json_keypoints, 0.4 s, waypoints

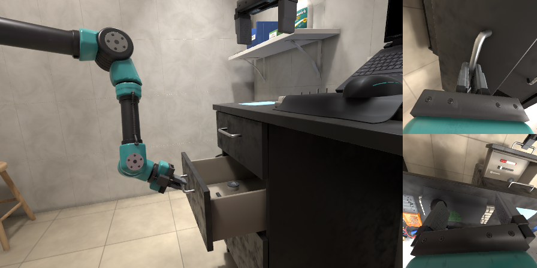R 660 -270 535, 0 0 -100, 0 100 0, 94. L 628 72 103, 80 -33 -50, 47 -18 86, 10. Camera 273 -581 428, 56 80 -20, 81 -58 -6
{"right": {"points": [660.2, -270.2, 655.0, 660.2, -327.1, 534.9, 660.2, -213.1, 535.0]}, "left": {"points": [532.2, 111.9, 163.4, 635.2, 69.5, 116.1, 621.2, 75.1, 90.2]}}

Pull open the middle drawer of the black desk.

{"right": {"points": [660.1, -270.0, 655.1, 660.2, -327.0, 535.1, 660.1, -213.0, 535.1]}, "left": {"points": [427.7, 155.3, 164.2, 528.0, 114.0, 111.9, 518.5, 117.8, 94.6]}}
